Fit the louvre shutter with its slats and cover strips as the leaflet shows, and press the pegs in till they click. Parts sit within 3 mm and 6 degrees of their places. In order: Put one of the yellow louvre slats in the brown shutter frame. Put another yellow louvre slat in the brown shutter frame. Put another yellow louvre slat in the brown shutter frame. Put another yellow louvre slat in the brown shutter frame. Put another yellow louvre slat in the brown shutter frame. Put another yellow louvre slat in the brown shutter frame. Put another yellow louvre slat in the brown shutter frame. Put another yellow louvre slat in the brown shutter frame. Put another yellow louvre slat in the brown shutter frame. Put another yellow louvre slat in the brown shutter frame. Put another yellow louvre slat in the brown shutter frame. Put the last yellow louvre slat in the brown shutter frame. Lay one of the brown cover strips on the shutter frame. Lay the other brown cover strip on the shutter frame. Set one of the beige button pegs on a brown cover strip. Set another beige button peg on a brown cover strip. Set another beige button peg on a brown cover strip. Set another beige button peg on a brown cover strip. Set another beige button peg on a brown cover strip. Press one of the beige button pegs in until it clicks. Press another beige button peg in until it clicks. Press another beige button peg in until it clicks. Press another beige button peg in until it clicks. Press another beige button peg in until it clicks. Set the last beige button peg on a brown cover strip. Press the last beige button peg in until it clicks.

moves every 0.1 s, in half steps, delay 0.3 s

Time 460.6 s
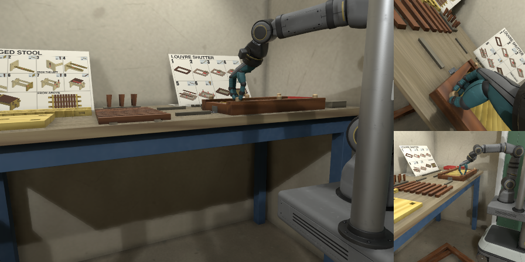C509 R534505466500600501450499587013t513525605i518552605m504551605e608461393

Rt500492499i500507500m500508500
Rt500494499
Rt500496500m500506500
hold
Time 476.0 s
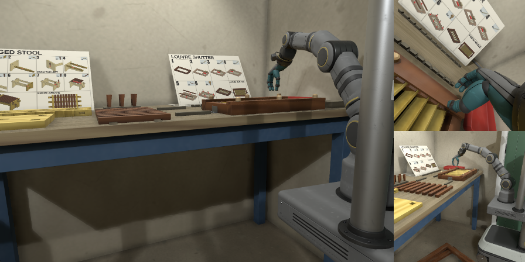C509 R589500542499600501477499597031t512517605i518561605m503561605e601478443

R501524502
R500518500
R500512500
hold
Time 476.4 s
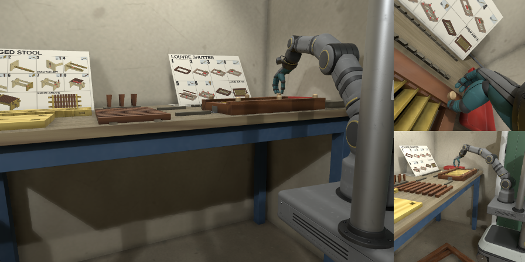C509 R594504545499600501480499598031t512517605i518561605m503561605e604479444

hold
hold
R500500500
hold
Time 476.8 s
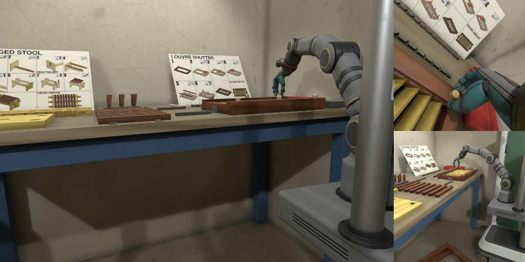C509 R594506545500600501480499598031t512517605i518561605m503561605e604478443

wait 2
Rt500506500i500495500m500495500
hold
Ri500495500m500495500
Rt500505500i500495500m500495500
Rt500504500i500495500m500495500
Rt500501500i500498500m500499500
Rt501506498i500496499m500498499
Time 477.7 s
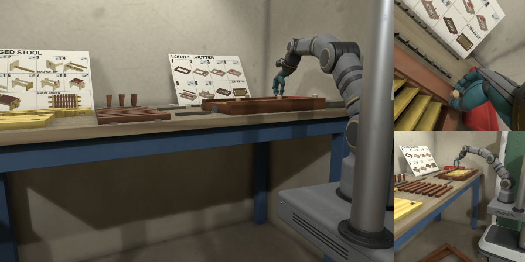C509 R594506545500600501480499598021t513522605i518557605m503557605e604478443

Rt501510497i500494498m500497499
hold
Ri499494498
hold
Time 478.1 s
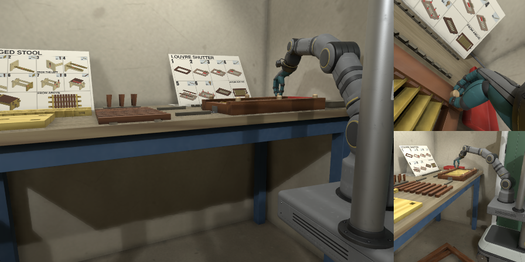C509 R594506545500600501480499598015t513525604i518553605m503553605e604478443

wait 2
R501496502
hold
R501492502
hold
R501490502
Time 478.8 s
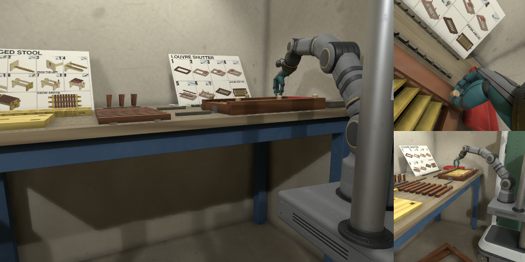C509 R594506545500600501480499598012t513527604i517552605m503551605e604478443

hold
hold
R500496500
hold
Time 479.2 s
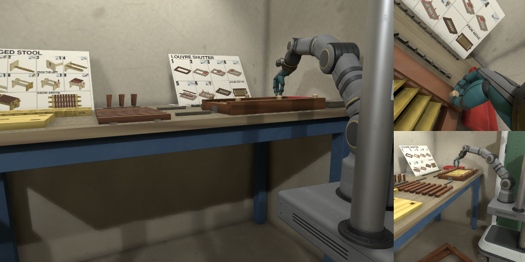C509 R594505545500600501480499598012t513527604i517552605m503551605e604479444

Rt501505499i500496499
Rt500502500i500498500
Rt500501500i500499500
Rt500499500i500501500m500501500
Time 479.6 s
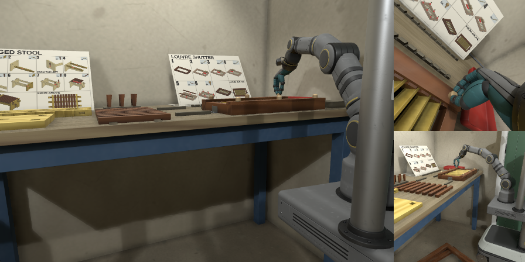C509 R594504545500600501480499598009t512529604i517550605m503550604e604479444

Rt500499500i500502500m500502500
Rt500498500i500503500m500503500
Rt500497500i500503500m500503500
Rt500493500i500507500m500507500
Rt501490500i500508500m500508500
Rm500507501
Rt501496501
Ri500501501
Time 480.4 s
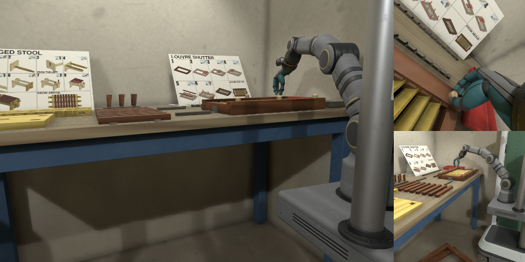C509 R594505545500600501480499598020t512523604i517556605m503556604e604479444

hold
hold
hold
R500496500
R500490500
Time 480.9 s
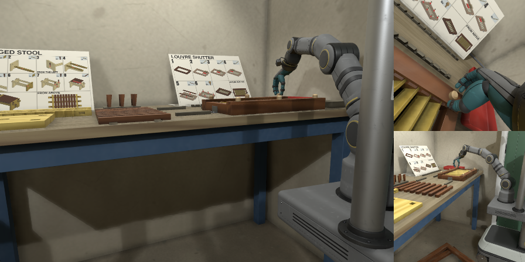C509 R594505545500600501480499598030t513518605i517561606m503561605e604479444

R502478499
R503470492
R515472466
R529480435
R539488408
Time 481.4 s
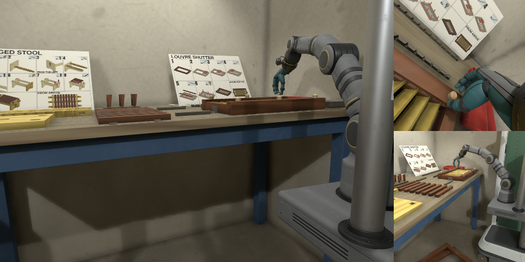C509 R594503545500600501480499598030t513518605i517561606m503561605e604479445

R543496397
R542498392
R542498390
R543498388
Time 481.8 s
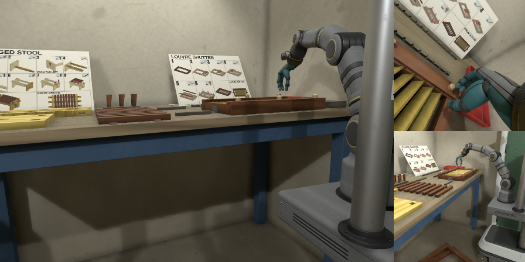C509 R599500534499600501480498598030t513518605i517561606m503561605e606468429

R546500388
R545504390
R543508397
R528516425
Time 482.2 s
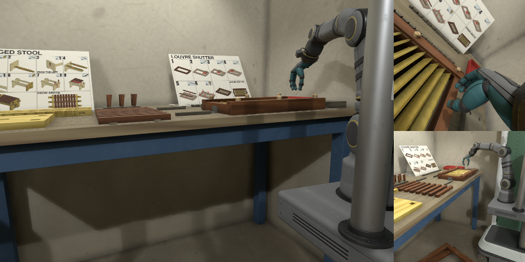C509 R605499517499600502480498598030t513518605i517561606m503561605e606463414

R516524460
R505530488
R502528499
R501522502
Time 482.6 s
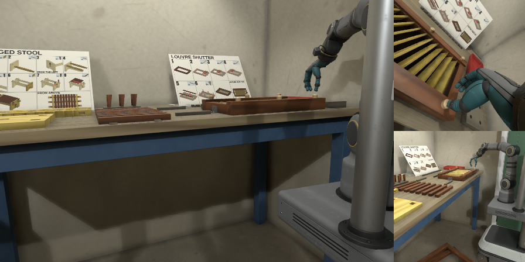C509 R612500499499600502480498598030t513518605i517561606m503561605e605461398

R500514503
hold
hold
hold
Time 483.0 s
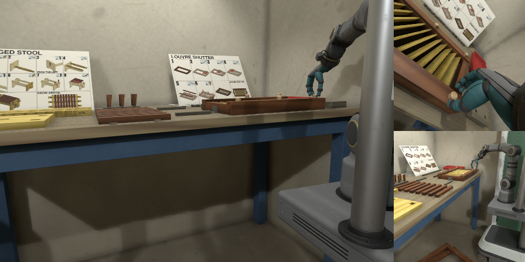C509 R613505498500600501480499598030t513518605i517561606m503561605e604461396

hold
hold
hold
R500500503
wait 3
R500500497t500505500i500496500m500497500
R502500496t500507500i500493500m500495500
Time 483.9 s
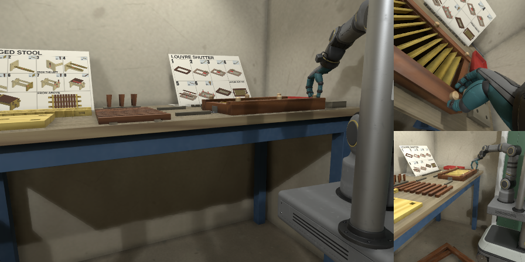C509 R612506498500600501480499598030t513518605i517561606m503561605e605461397

Rm500495500
Rt500506500i500494500m500495500
Rm500495500
Rt500505499i500496499m500498500
Rt500508497i500494498m500498499
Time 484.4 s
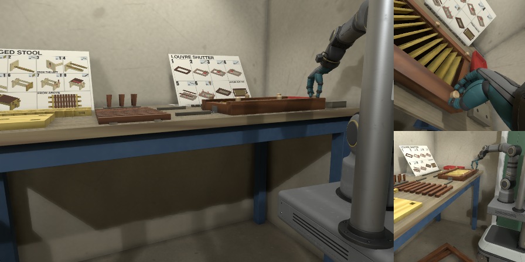C509 R613506497500600501480499598019t513524605i517555606m503556605e604461396

Rt500505498i500496498m500500499
Ri500498499m500501499
Rt500505499i500497499m500501500
Rt500506498
Ri500496499m500499500
Rt500507498
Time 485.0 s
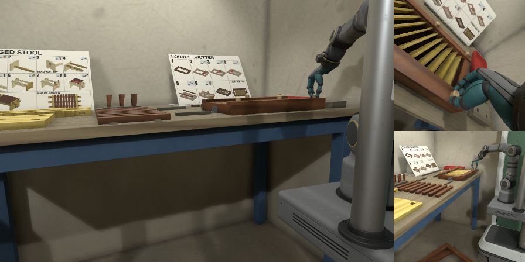C509 R613506497500600501480499598013t513526604i518552605m503553604e604461396

hold
R501498502
R501496502
hold
R501494502t500503499i500497499m500501500
R500494500t500504499
R500494500t501505499i499496499
Ri499497499
R501498502t500504499
Rt500504499i500496499m500499500
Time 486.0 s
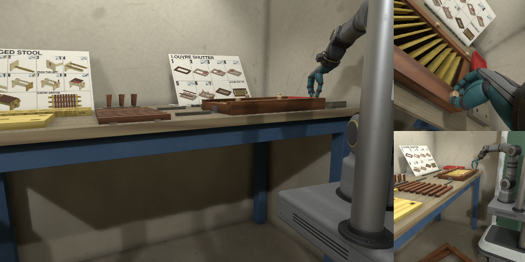C509 R613506497500600501480499598014t513526604i518552605m503553604e604461396

Rt500505499
Rt500506499i500495499
Rt500505499i500496499
Rt500502500i500499500
Rt500499500i500501500m500501500
Rt500498500i500502500m500502500
Rt500498500i500502500m500503500
Rt500497500i500503500m500504500
Rt500494500i500507500m500506501
Rt499493500
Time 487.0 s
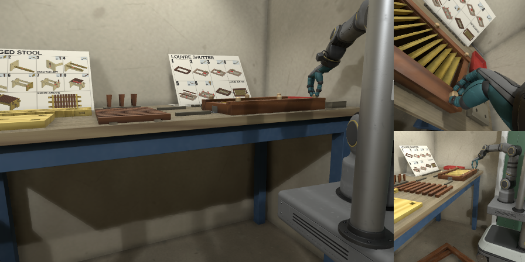C509 R613505497500600501480499598015t514525605i518553605m503554604e604461396

Ri500505500
Rm500502500
hold
hold
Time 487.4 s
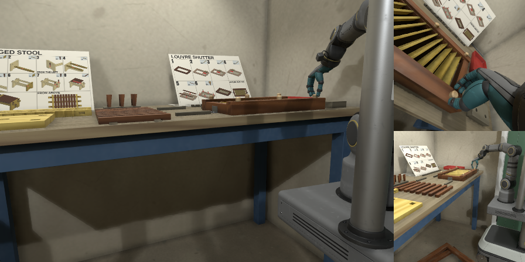C509 R613505497500600501480499598025t514521605i518558606m503559605e604461396

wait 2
R500496500
R500490500
R500480500
R494474500500498500500
R474474491500496500500
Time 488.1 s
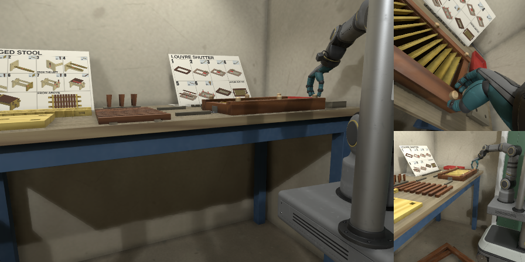C509 R613505497500600501480499598030t513518605i518561606m503561605e604461396

R448478479500492500500
R423486469500490500500
R409492465500488500500
R400498465500488500500
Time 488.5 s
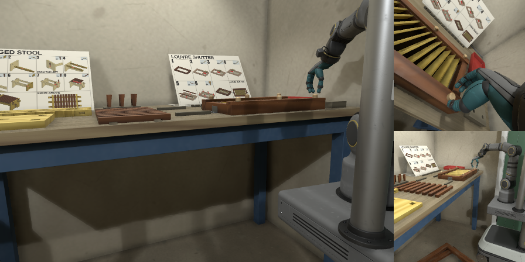C509 R610501496499600501478499598030t513518605i518561606m503561605e604461394

R399500463500486500500
R399500463498486501500
R402500460498486501500
R408504464498488501500
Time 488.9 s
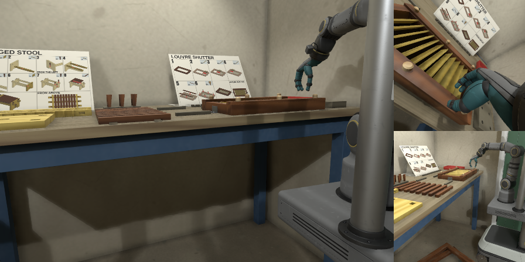C509 R597500491500600501473499596030t513518605i518561606m503561605e603462389

R420510469500490500500
R446518481
R472524490
R493526498
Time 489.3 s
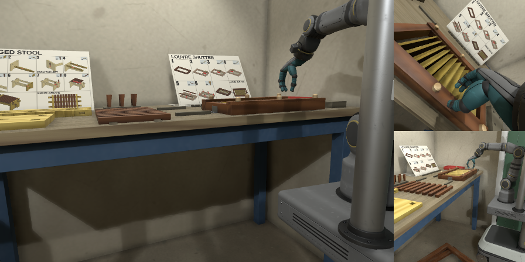C509 R580500484500600501465499594030t513518605i518561606m503561605e602463384

R498524501
R500518503
R500512503
hold
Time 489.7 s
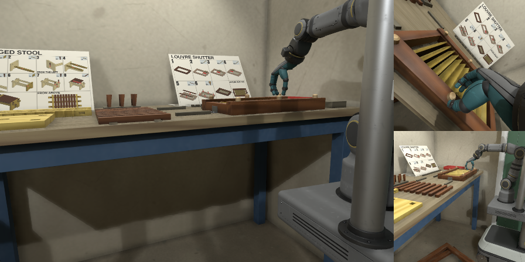C509 R573503481500600501463499593030t513518605i518561606m503561605e602463382

hold
hold
R501502502t500504500i500496500m500497500
R503502500t500506500i500494500m500495500
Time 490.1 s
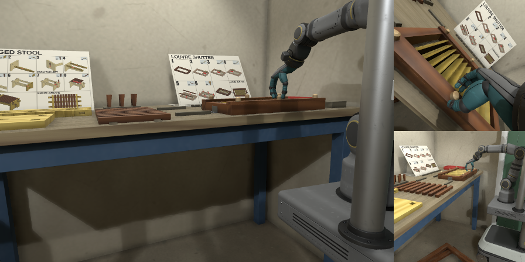C509 R573506482500600501463499593030t513518605i518561606m503561605e602463382

hold
Rt500505500i500494500m500495500
Rt500504500m500495500
Rt500501500m500499500
Rt500506498i499495498m500498499
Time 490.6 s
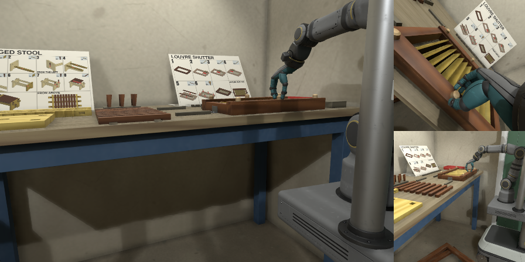C509 R573506481500600501463499593020t513523605i518555606m503557605e602463382

Rt500509498i499494498m500498499
Rt500505499i499496499m500498500
Rt500503499
Rt500503499i500497499
Rt500505499i500496499
Rm500499499
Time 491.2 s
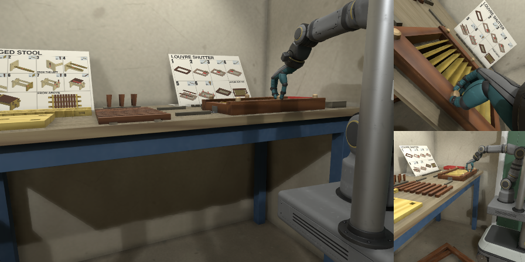C509 R573506481500600501463499593012t513527604i518551605m503552605e602463382

Ri500496499
Rt500507498i500495498m500498499
R500498500t500506499i500495499m500499500
R501496502
R501494502
Rt500504499i499496499
R501494502i499497499
Rt500503499
Ri500498499
R501498502t500502499m501500500
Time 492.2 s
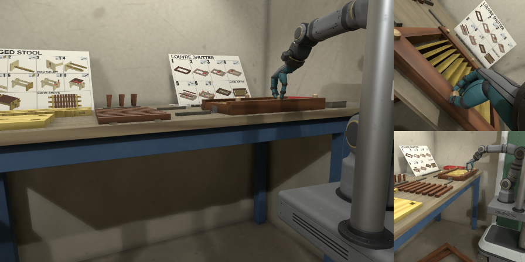C509 R573506481500600501463499593012t513527605i518551606m503552605e602463382

hold
Rt500501499
Rt500501500i500499500
R501494502
R500488500t500500501i500501500m499500500
R498476501t500499500i500501500m500501500
R498464501t500497500i500502500m500503500
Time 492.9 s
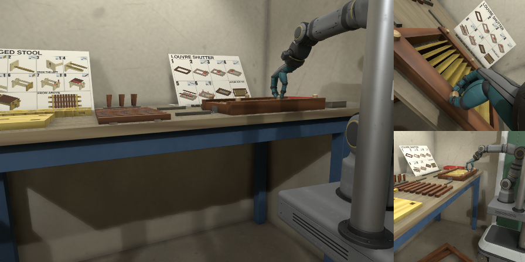C509 R573505481500600501463499593013t513526604i518551605m504553605e602463382

R500452500t500494500i500507500m500506500
R503444500t500489500i500512500m500511500
R506430498t500485500i500516500m500515500
R506416495t500483500i500518500m500518500
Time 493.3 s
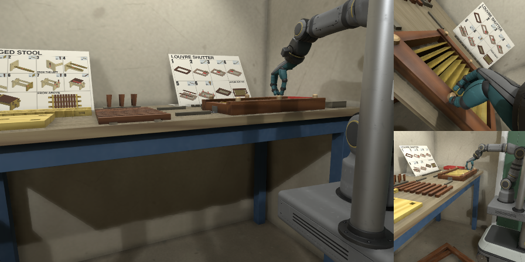C509 R573501481500600501463499593016t513524605i518553606m504554605e602463382

R505402493t500481500i500518500m500519500
R505394490t500481499i500518499m500519500
R505390490t500484498i500515498m500515500
R507390486
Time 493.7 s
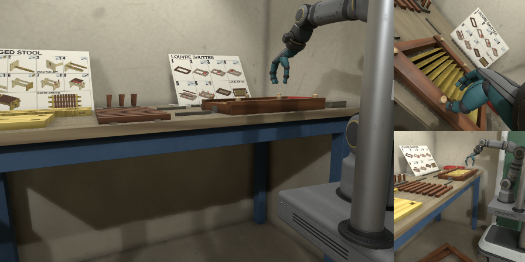C509 R573491481500600501463499593044t513511605i518568606m504569605e602463383

R507390486
R508394488
R506400489
R505414490
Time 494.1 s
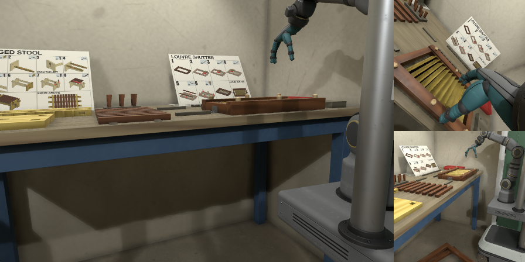C509 R574472479500600501463499593080t513491604i518588604m504588606e602462388

R502434493
R502456496
R502476499
hold
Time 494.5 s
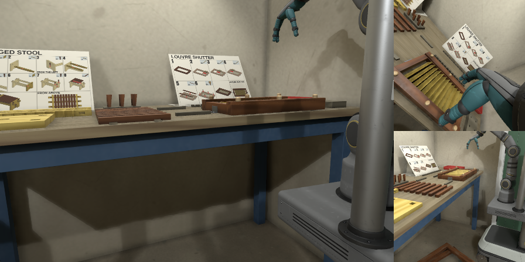C509 R575453476500600501463499593080t513490603i518589604m504589605e602461399

hold
hold
hold
hold
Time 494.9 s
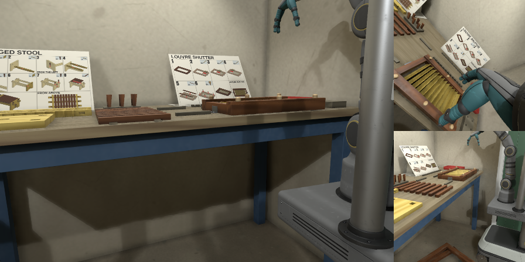C509 R575449475500600501463499593080t513490603i518589604m504589605e602461402

hold
hold
hold
hold
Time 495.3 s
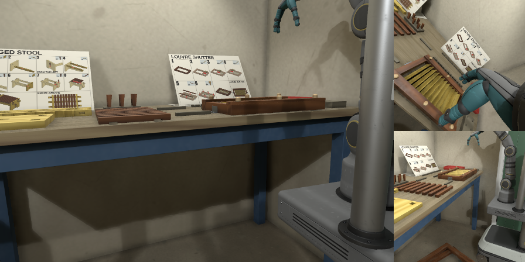C509 R575449475500600501463499593080t513490603i518589604m504589605e602461402

hold
hold
hold
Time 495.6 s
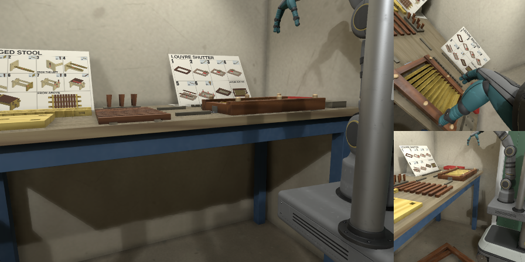C509 R575449475500600501463499593080t513490603i518589604m504589605e602461402

hold
hold
hold
hold
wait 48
done
